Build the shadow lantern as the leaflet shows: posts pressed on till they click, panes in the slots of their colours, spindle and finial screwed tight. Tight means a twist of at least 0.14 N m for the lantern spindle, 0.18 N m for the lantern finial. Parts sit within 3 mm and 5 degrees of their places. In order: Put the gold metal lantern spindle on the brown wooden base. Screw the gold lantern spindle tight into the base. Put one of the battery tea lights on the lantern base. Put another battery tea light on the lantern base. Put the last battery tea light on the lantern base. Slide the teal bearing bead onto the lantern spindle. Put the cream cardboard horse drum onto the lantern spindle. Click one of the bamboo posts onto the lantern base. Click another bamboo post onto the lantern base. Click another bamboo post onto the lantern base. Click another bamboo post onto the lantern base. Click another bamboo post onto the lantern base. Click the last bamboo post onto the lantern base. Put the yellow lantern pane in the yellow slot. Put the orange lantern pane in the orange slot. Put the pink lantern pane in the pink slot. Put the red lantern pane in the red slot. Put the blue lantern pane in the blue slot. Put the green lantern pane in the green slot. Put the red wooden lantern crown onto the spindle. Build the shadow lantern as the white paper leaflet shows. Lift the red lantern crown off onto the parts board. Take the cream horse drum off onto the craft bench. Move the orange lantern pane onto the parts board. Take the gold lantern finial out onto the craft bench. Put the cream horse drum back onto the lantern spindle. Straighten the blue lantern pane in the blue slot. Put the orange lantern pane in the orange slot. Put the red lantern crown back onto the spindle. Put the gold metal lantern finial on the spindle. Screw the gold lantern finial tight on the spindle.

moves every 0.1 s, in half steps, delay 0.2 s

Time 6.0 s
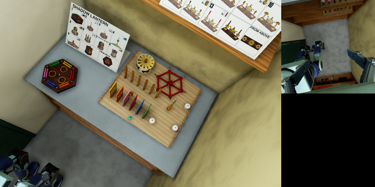C569 R427758223501600500590499456138e345657215

hold
B501499500
B502497500
B504493499
B506490498
B509487498
B511483498
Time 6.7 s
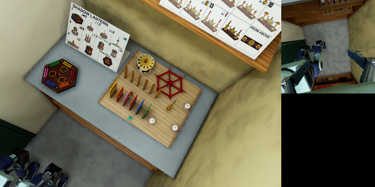C569 R430758223501600500590499456138e348657215

B512480497
B513478496
B516475496
B518472496
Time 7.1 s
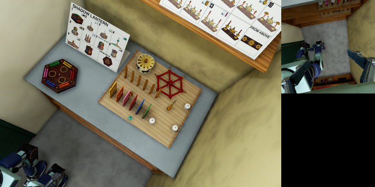C569 R439758224501600500590499455138e358657216

B519470496
B520468495
B521466495
B521466495
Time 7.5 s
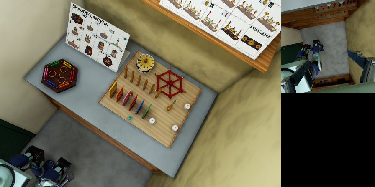C569 R454758224501600500589499454138e373657218

B522464494
B524462494
B524462494
B524462494
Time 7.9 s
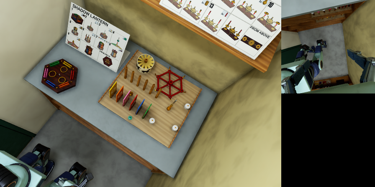C569 R472758224501600500588499453138e392657219

B524462494
B524461495
B524462495
B523463494
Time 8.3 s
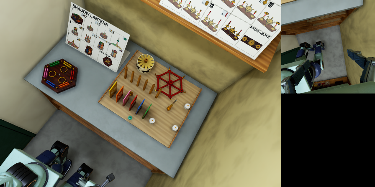C569 R492758224501600500587499451138e412657221

B522464494
B522465495
B521466495
B520468495
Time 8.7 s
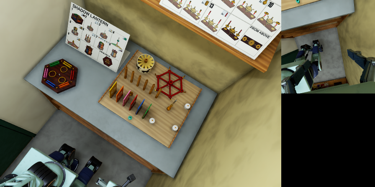C569 R511758223501600500586499450138e431657221

B518471496
B517473496
B515476496
B513479497
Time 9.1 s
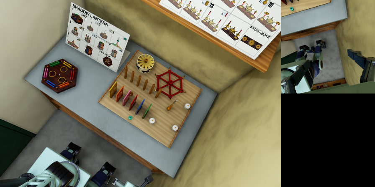C569 R527758223501600500586499449138e446657222

B512481497
B510485498
B508488498
B506491499
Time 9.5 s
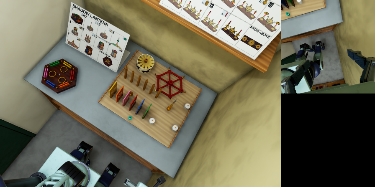C569 R538758222501600500585499448138e456657222

B504494499
hold
hold
hold
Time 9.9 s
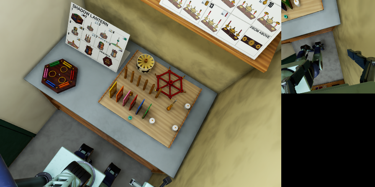C569 R542758222501600500585499447138e459657222

hold
hold
R512502529500500500460
R525504563500500500460
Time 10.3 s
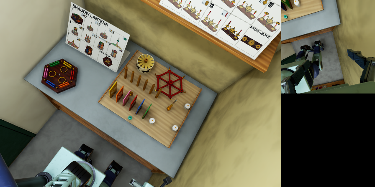C569 R542758222501600500585499447138e459657222

R537508592498500501460
R546510608500500500460
R549510616500500500460
R550510620502500499460
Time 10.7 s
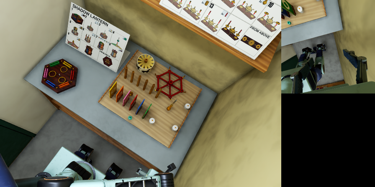C569 R549759240500600499585499447101e468656234

R548510620502500499460
R548508617502500499461
R549508619
R549510619
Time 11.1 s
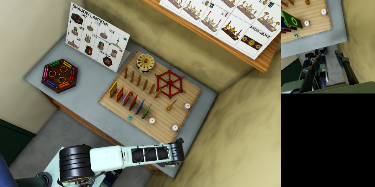C569 R560761267500600499585499447043e479659255

R548510617
R550510620e542546580
R549510619e542552577
R550510620
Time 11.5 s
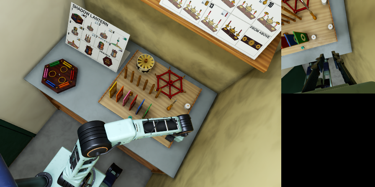C569 R571764293500600499585500447033e489668273

R549508619
R551508617
R549510613
R546510606
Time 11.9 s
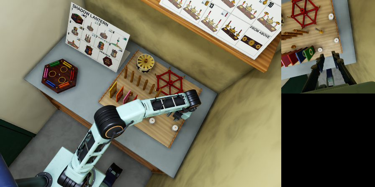C569 R581766320500600499585500447033e501683288

R535506581
R525502557
R515500527
R507500508
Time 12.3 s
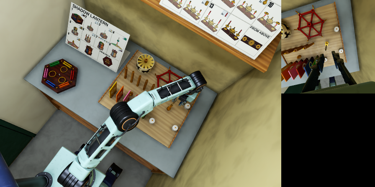C569 R588767339500600499585500447033e513699294

hold
hold
hold
hold
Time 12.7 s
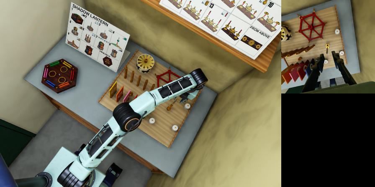C569 R589767340500600500585500447033e514700294

hold
R498520504
R497542508498500501500
R495562507
R500568503e493514516
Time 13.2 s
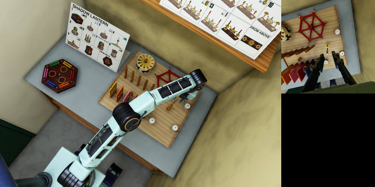C569 R589772341500600500585500447033e514701295

R500572500e495516515
R500574500e498516513
R500572500e499518511
R500568500e502520511
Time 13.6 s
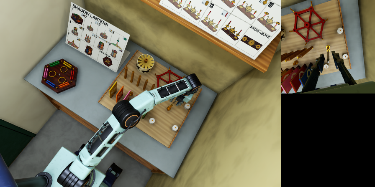C569 R588788341500600499585500447033e513705299

R500560500e502520509
R499550498e502516506
R500530500e501510504
hold
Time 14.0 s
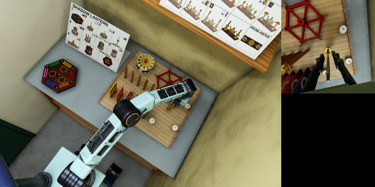C569 R588802341500600499585500447033e514710301

hold
R500500500500500500467
hold
hold
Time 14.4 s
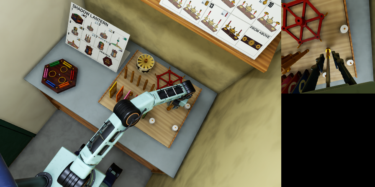C569 R589803341500600500585500447030e514710301

hold
hold
hold
hold
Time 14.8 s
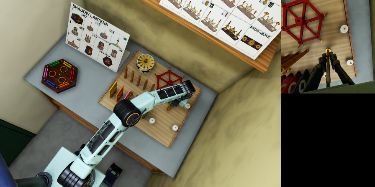C569 R589803341500600500585500447014e514710301

hold
R500464500
R500426500
R497394500
R494384500500498500500
R484386506501488502500
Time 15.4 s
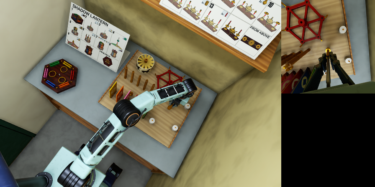C569 R588792341500600500585500447014e513704299

R467398510501478502500
R445420516500464500500
R423442521498452501500e442450500
R404462527498438501500e431448499
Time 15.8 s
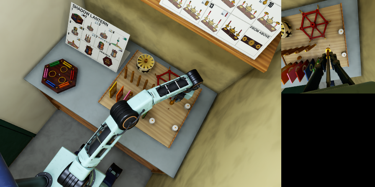C569 R583768342500600501591500458014e507694295

R391480530498428501500
R380490532500422500500
R374494534500418500500
R370494535498416501500
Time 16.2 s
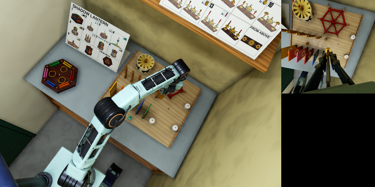C569 R561761348500600500600500507014e491681293

R372494536498416501500
R374496534500416503500
R374496534500418503500e456480485
R372496536500416503500e457484490
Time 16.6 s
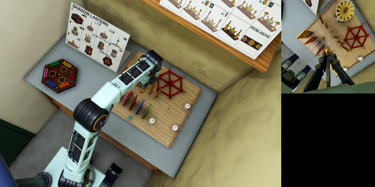C569 R532760356501600500575499566014e478673287

R372494536500416500500
R375494536501418502500
R378496533500420503500
R377496535500418503500
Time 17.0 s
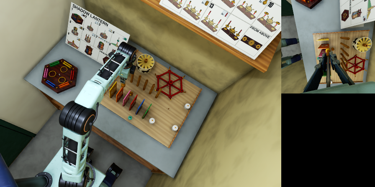C569 R504759364501600500519500598014e470670285

R371494537500416503500
R371496537501416502500
R371496537501416502500
R371496534501416502500e465518527
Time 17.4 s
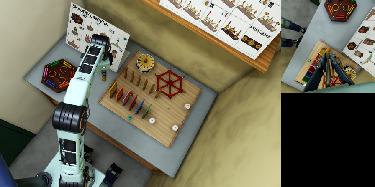C569 R476758372500600500457500590014e464671287

R374496534501418502500
R372496536500418503500
R374496537500416503500
R375498536501416502500
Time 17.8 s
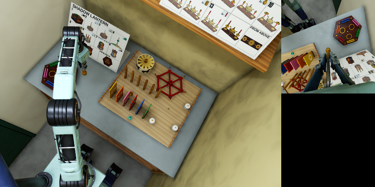C569 R447758379501600500411501547014e457677295

R381502533501422502500
R409508526501442502500
R436516518501458502500e481538530
R448520513501464502500e503542534
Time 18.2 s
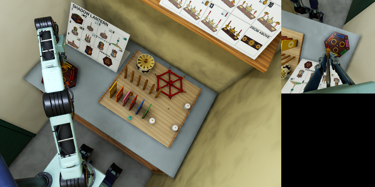C569 R420758387500600500401500488014e448688305

R458532512501472502500e520544538
R467544510500478503500e521542534
R481554506500488503500e515528521
R493562501e512514511
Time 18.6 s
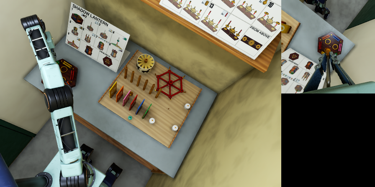C569 R410764390500600500407500464014e450697312

R499566498
R500564500
R500566500
R502564499
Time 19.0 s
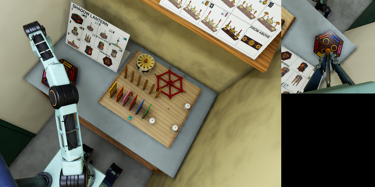C569 R408777390500600500408500460014e452701314

R502554499
R502542499
R500520500
R500504500
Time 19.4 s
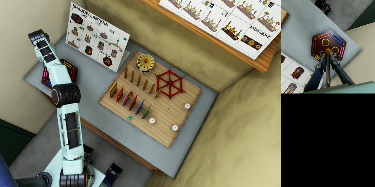C569 R408791390500600500408500460014e452704316

R500498500500498500500
hold
hold
hold
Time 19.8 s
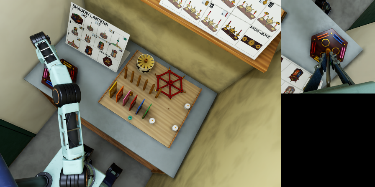C569 R408793390500600500409500460014e452704316

hold
R500500500
R498504501503500500500
R498508504
R500508503
R498510501
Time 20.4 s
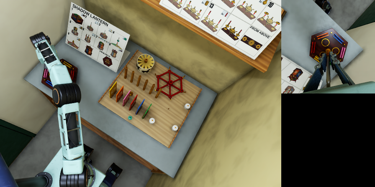C569 R408793391500600501409500460014e453704316

R500510500
R500510500
R500510500
R500508500
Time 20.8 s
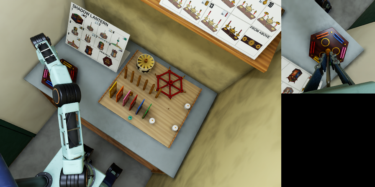C569 R408796391500600501409500460014e452705317

hold
hold
R500504500500538500500
R500504500500578500500
R500504500502600499500
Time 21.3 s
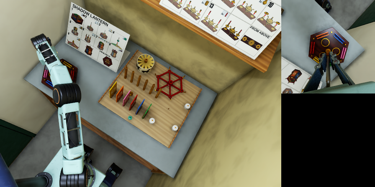C569 R408796391499600501407500463014e452705317

R500504500500610497500
R500504500499614498500
R500504500499612498500
R500504500499612498500
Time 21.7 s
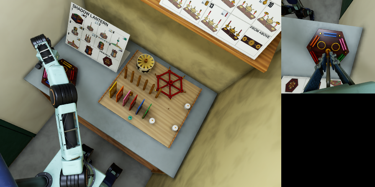C569 R408796391500600501408500538014e448704315

R500504500499614498500
R502504499500612497500
R502504499500614497500
R502504499499616498500
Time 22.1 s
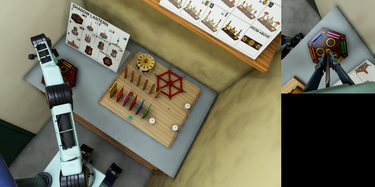C569 R408797391500600500468500595014e443703314

R502504499499614498500
R502504499499614498500
R502504499500614497500
R502504499500614497500
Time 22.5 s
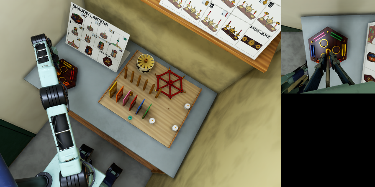C569 R408797391500600500550500586014e439702313

R502504499499614498500
R502504499499612498500
R502504499500612497500
R502504499500614497500
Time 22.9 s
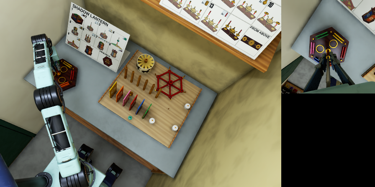C569 R408797391500600500598501517014e435702311

R502504499500614497500
R502502499500614497500
R500502500500616497500
R500502500499612498500
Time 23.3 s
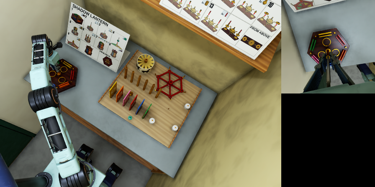C569 R408797391500600500577500436014e430702310

R500502500500610500500
R500502500502612499500
R501502502500612497500
R501502502500612497500
